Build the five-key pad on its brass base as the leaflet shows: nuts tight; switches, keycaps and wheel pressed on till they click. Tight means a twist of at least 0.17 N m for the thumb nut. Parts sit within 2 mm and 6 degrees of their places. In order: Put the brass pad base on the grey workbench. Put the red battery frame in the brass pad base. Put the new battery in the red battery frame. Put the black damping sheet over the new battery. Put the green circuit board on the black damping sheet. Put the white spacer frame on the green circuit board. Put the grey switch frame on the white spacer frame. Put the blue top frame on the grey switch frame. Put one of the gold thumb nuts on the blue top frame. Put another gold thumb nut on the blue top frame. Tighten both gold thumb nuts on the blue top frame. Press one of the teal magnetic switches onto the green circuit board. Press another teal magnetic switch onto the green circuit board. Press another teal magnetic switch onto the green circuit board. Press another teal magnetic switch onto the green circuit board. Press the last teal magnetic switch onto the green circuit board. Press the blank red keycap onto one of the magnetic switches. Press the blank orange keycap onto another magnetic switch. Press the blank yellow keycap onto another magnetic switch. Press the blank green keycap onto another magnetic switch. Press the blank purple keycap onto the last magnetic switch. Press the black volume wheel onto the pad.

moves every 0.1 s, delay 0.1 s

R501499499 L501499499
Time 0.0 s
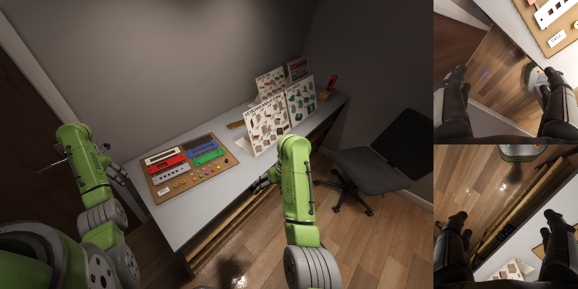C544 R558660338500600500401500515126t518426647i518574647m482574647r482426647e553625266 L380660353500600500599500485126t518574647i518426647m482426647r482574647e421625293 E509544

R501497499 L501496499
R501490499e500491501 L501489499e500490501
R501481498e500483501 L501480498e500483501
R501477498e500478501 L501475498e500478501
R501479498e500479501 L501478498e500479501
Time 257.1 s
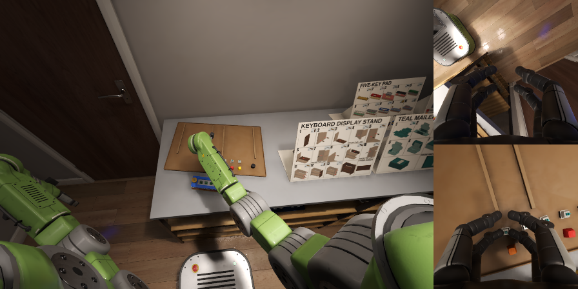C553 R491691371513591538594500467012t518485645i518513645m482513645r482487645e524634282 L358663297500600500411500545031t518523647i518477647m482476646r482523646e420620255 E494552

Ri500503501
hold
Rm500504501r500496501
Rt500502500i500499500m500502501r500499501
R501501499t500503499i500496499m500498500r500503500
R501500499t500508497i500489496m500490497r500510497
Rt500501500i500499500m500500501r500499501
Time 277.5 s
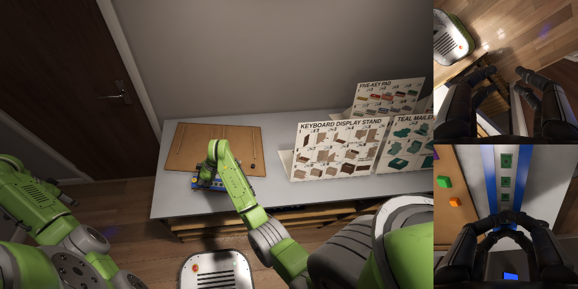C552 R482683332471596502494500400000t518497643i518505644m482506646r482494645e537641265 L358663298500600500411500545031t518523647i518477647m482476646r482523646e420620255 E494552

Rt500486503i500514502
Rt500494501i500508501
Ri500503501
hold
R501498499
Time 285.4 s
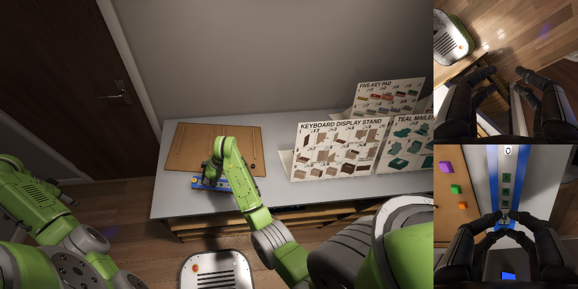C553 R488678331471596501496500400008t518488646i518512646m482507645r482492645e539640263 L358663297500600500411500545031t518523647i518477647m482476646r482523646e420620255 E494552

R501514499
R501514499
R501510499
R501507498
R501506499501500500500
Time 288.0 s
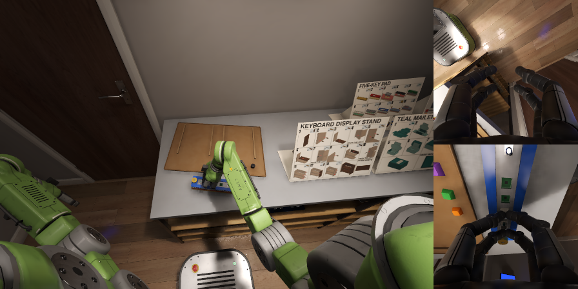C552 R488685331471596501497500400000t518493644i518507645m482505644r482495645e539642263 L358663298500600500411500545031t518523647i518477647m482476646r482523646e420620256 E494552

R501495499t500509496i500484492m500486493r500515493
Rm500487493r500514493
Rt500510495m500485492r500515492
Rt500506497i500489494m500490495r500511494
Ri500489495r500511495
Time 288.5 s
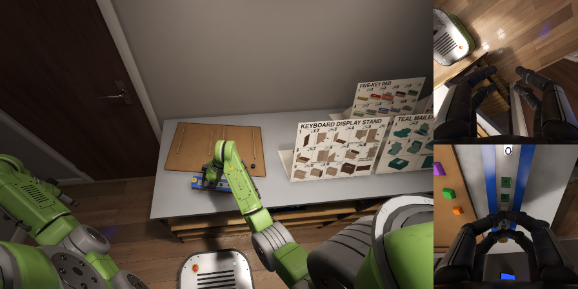C553 R488684331471596501497500400000t518494645i518506645m482505644r482494645e539642262 L358663297500600500411500545031t518523647i518477647m482476646r482523646e420620255 E494552

Rt500504498i500491496m500492496r500509496
Rt500499500i500498499m500496498r500504498
Rt500492502i500507502m500505501r500495501
Rt500488503i500514503m500512502r500489502
Rt500487503i500515503r500489501
hold
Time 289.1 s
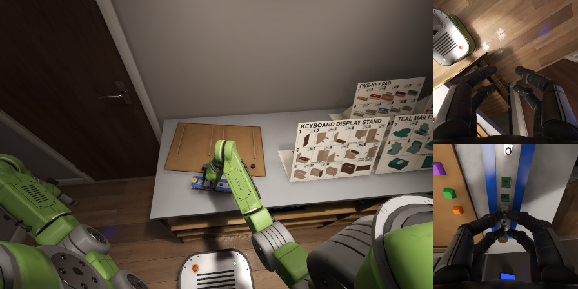C553 R488684331471596501497500400009t518487646i518512646m482512646r482488646e539642263 L358663298500600500411500545031t518523647i518477647m482476646r482523646e420620255 E494552

Rt500497500i500504500r500496500
Ri500501500
hold
R501497500
R501494500
R501490499
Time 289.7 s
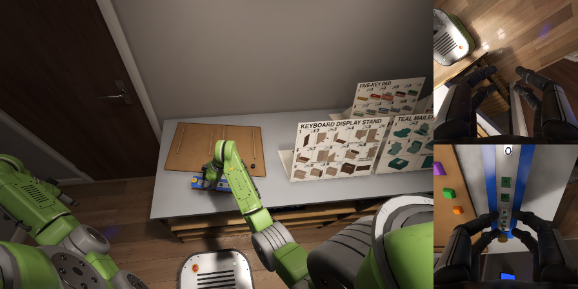C553 R488683331471596501497500400021t518482646i518518646m482518647r482482646e539642263 L358663297500600500411500545031t518523647i518477647m482476646r482523646e420620255 E494552

R501488499
R500491499
hold
R501499499
hold
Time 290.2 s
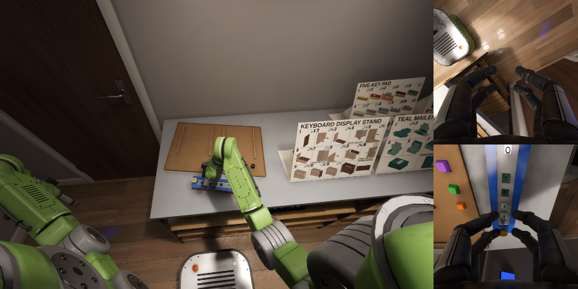C553 R488679331471596501497500400021t518482646i518518646m482518647r482482646e539641263 L358663297500600500411500545031t518523647i518477647m482476646r482523646e420620255 E494552

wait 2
R508500509500491495500
R516500519501482489500
R523500528502474485500
R527501533504469483500
R529500535507467482500
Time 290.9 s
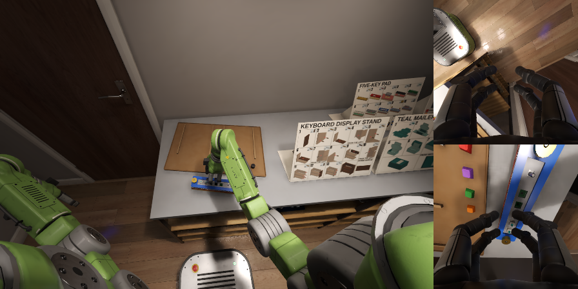C553 R494680338484599497521500402021t518482646i518518646m482518647r482482646e535635272 L358663298500600500411500545031t518523647i518477647m482476646r482523646e420620255 E494552

R530500534510466482500
R531500533513465483500
R531501532515465485500
R531502532516467488500
R529504530516469490500
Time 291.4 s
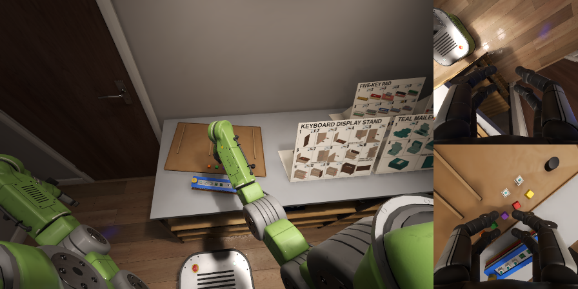C553 R511680357513598515575500434021t518482646i518518646m482518647r482482646e533631278 L358663297500600500411500545031t518523647i518477647m482476646r482523646e420620255 E494552

R521508522513477493500
R513512512509486496500
R507509505
R502503501502498500500
hold
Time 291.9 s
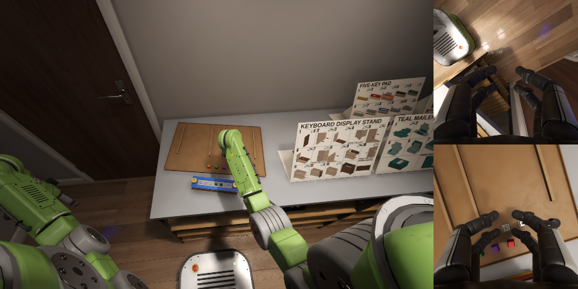C553 R520684369514592537594499465021t518482646i518518646m482518647r482482646e537636273 L358663297500600500411500545031t518523647i518477647m482476646r482523646e420620255 E494552

hold
R501506499501499500500
R501513499
R501515499
R501512499
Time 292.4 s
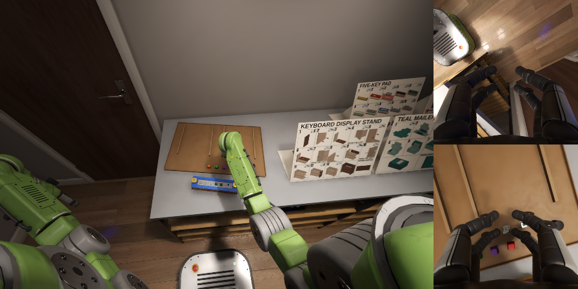C553 R520687369514591538594500467021t518482646i518518646m482518647r482482646e538637272 L358663297500600500411500545031t518523647i518477647m482476646r482523646e420620255 E494552

R501509499
R501508499
R501504499
hold
hold
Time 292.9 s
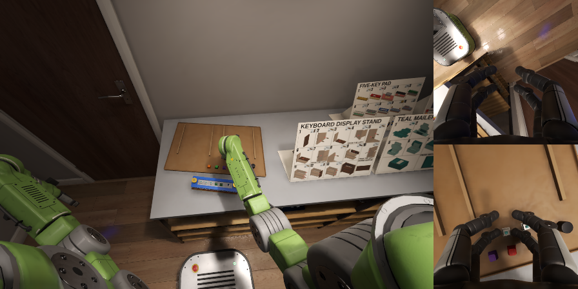C553 R520692369514591539594500467021t518482646i518518646m482518646r482483646e538638272 L358663297500600500411500545031t518523647i518477647m482476646r482523646e420620255 E494552

R501501499t500502500i500498500m500498500r500501500
R501500499t500503499i500495499m500495499r500504499
R501499499t500511496i500484494m500484494r500516494
Rt500518492i500473487m500472487r500527487
R501499499t500518492i500475487m500474487r500526487
Rt500492504i500511505m500505503r500495503
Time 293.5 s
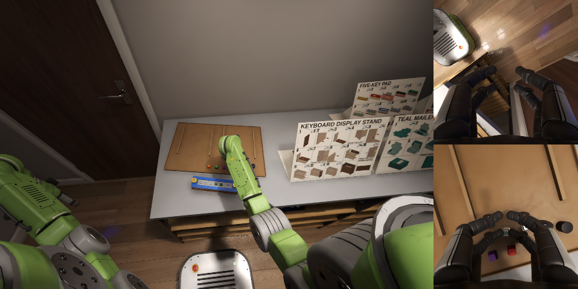C553 R520691369514591538594500467000t518492643i518505642m482511644r482489644e538638272 L358663297500600500411500545031t518523647i518477647m482476646r482523646e420620255 E494552

Rm500507503r500493503
Rm500508503r500492503
Rt500502501i500500502m500503501r500497501
Rm500500501
Rt500505500m500499500
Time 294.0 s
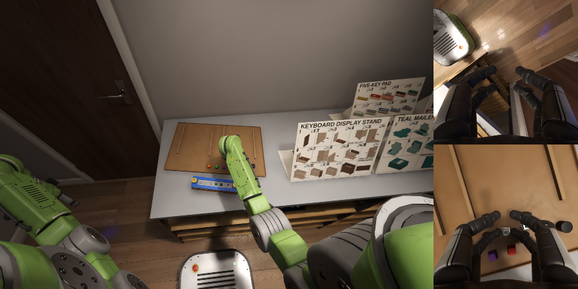C553 R520691369514591539594500467014t518485647i518514646m482516647r482484647e538638272 L358663297500600500411500545031t518523647i518477647m482476646r482523646e420620255 E494552

Rt500505500i500495500
Rt500504500i500495500
Rt500505500i500495500
Rt500501499i500499499m500498499r500502499
Rt500504498i500494497m500492497r500508497
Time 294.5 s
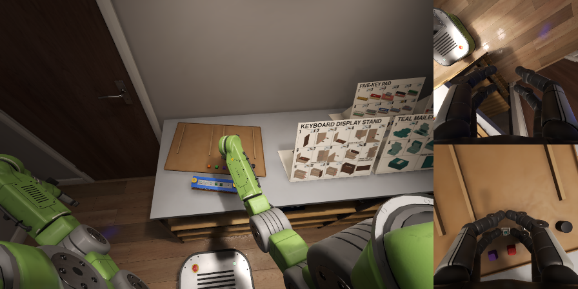C553 R520691369514591538594500467000t518493647i518507647m482515647r482484647e538638272 L358663297500600500411500545031t518523647i518477647m482476646r482523646e420620255 E494552

Rt500504498i500493497m500491498r500509498
Rm500493498r500507498
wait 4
R501498499
R501497499
R501496499
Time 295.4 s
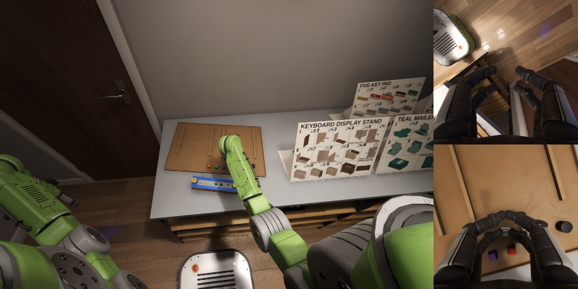C553 R520691369514591538594500467000t518493646i518506646m482511646r482487646e538638272 L358663297500600500411500545031t518523647i518477647m482476646r482523646e420620255 E494552

R501495499
hold
hold
hold
R501496500
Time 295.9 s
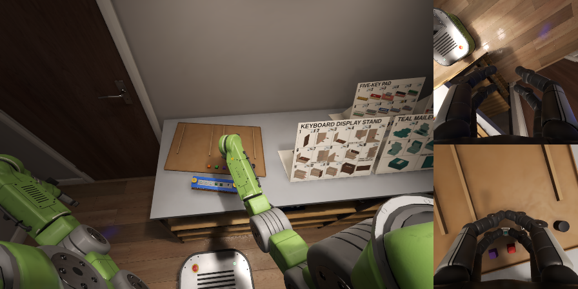C553 R520690369514591539594500467000t518493646i518506646m482511646r482487646e538638272 L358663297500600500411500545031t518523647i518477647m482476646r482523646e420620255 E494552

R501492499
R501487498
R499482496500503500500
R494480487500514500500
R488483475500525500500
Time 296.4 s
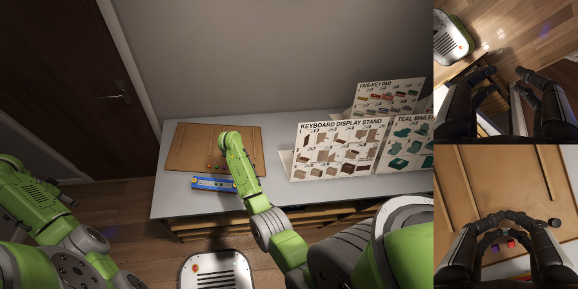C553 R520683367515591538593500463000t518493646i518506646m482511646r482487646e538637272 L358663297500600500411500545031t518523647i518477647m482476646r482523646e420620255 E494552

R484488468500533500500
R483492466499536500500
R483494465499537500500
R483494465499537500500
R483494465499538500500
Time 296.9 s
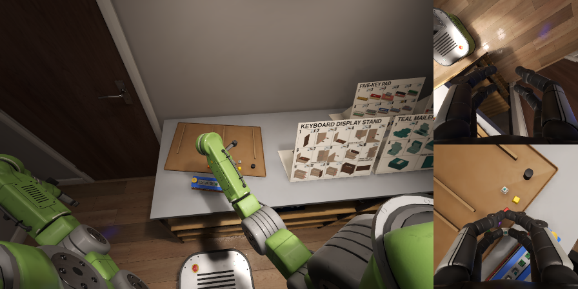C553 R512678350534591523554501416000t518493646i518506646m482511646r482488646e532634271 L358663297500600500411500545031t518523647i518477647m482476646r482523646e420620255 E494552

R483494466499538500500
R483494467499536500500
R485496469499533500500
R490501476499525500500
R495507485499516500500
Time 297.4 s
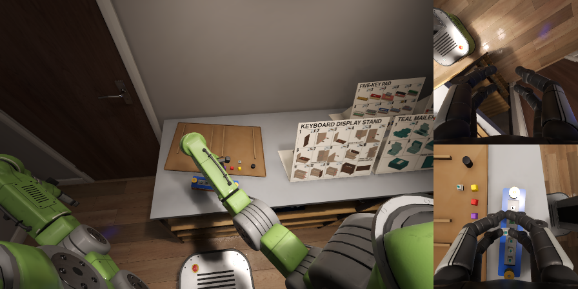C553 R503676332540591498492501400000t518493646i518506646m482511646r482488646e526627273 L358663297500600500411500545031t518523647i518477647m482476646r482523646e420620255 E494552

R498506493499508500500
R500502497
hold
hold
hold
R501507499
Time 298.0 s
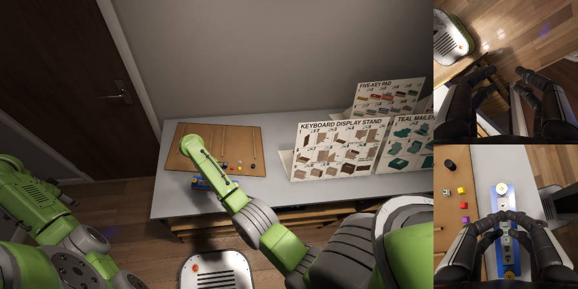C553 R502678329540591493482500402000t518493646i518506646m482511646r482488646e525626273 L358663297500600500411500545031t518523647i518477647m482476646r482523646e420620255 E494552

R501514500e500507500
R501513500e500504500
R501509499e500503500
R501507499e500502499
R501506499e500501500
